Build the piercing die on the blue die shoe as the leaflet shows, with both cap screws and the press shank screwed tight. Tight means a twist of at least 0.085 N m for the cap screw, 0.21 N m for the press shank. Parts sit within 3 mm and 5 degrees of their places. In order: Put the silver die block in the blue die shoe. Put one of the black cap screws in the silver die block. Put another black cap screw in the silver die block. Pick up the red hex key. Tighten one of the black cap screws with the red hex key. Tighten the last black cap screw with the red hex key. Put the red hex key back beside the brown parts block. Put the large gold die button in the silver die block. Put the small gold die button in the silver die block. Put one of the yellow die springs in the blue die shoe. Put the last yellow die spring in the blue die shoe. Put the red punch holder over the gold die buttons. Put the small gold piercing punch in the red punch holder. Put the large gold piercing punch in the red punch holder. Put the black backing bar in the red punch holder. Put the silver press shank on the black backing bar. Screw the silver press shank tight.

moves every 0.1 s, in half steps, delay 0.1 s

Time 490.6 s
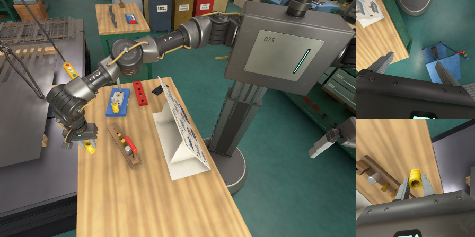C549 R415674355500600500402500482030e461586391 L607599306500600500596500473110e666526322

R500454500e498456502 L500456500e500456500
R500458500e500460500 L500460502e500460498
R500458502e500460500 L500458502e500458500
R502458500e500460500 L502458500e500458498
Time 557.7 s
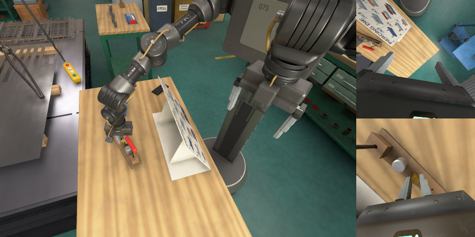C549 R445687371500600500400500492022e482589411 L549581321500600500574500433110e609508308

hold
R500498500500500500494
hold
hold
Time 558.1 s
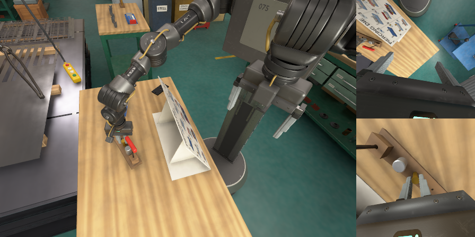C549 R445687371500600500400500492019e482589411 L549581321500600500574500433110e609508308

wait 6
R500498500
R500494500
R500490500
R500486500
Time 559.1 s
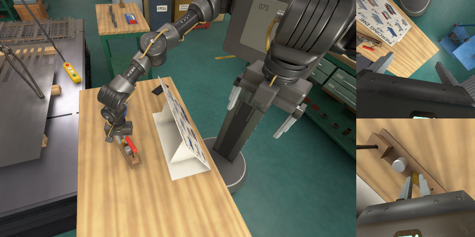C549 R445687371500600500400500492019e482589411 L549581321500600500574500433110e609508308

R500484500
R500480500
R500480502
R500478502
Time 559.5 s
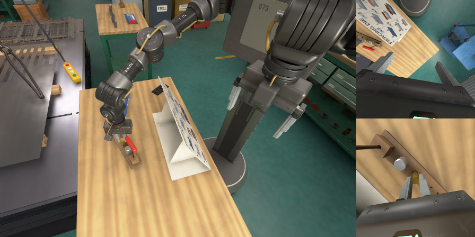C549 R445684371499600500400499492019e479586413 L549581321500600500574500433110e609508308

R502478502
R500474502
R500472500
R500472500
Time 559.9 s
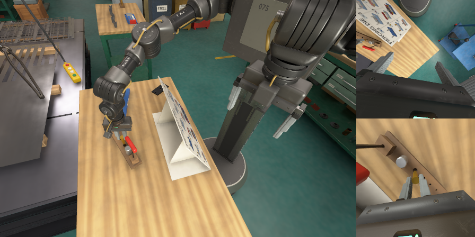C549 R445679371499600500400499492019e475583416 L549581321500600500574500433110e609508308

R500480500
hold
R500498500
hold
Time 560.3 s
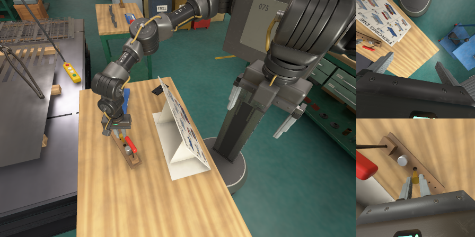C549 R445676371500600500400500492019e474580418 L549581321500600500574500433110e609508308

hold
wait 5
R497488509
R495474517
R491456530500502500500
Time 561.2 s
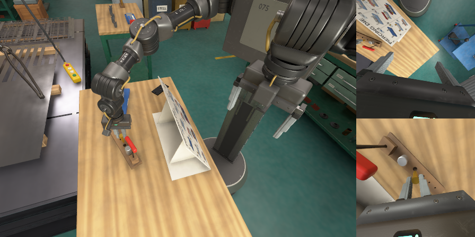C549 R445676371500600500400500492019e473580418 L549581321500600500574500433110e609508308

R490448540
R488450549
R487460557
R486472563
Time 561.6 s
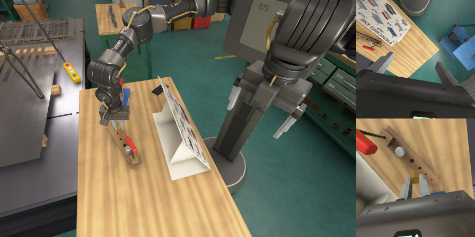C549 R443667378499600500400499493019e466574429 L549581321500600500574500433110e609508308

R483480570
R484486574
R486486573
R486486573
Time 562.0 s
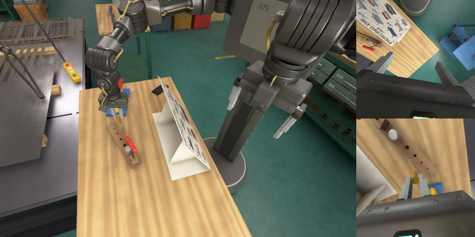C549 R440663391499600500400499493019e460571443 L549581321500600501574500433110e609508308

R485484571
R483482572
R482480574
R482480574
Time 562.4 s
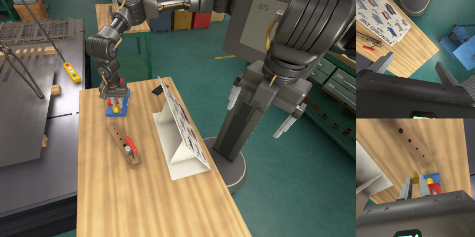C549 R437660405499600500400499493019e457568457 L549581321500600500574500433110e609508308

R482482574
R484488574
R484494576
R484498574
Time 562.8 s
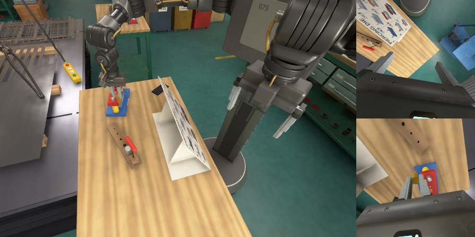C549 R433657419499600500400499493019e456566470 L549581321500600500574500433110e609508308

R483500570
R481500572
R483500572
R484500574
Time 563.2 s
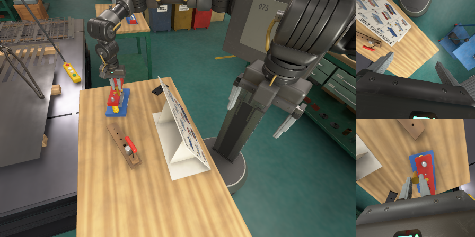C549 R430657433500600500400500493019e457565482 L549581321500600500574500433110e609508308

R484500574
R475504571
R468506566
R468506552
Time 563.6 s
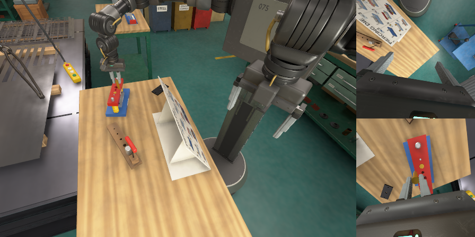C549 R426657447500600500400500493019e458564492 L549581321500600500574500433110e609508308

R476504536
R486502516
hold
hold
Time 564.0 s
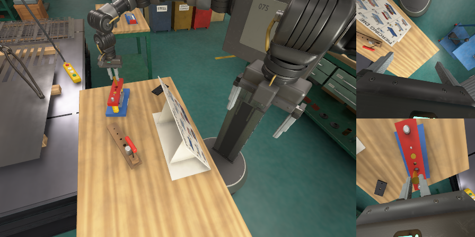C549 R421658455500600500400500493019e459564495 L549581321500600500574500433110e609508308

hold
hold
hold
hold
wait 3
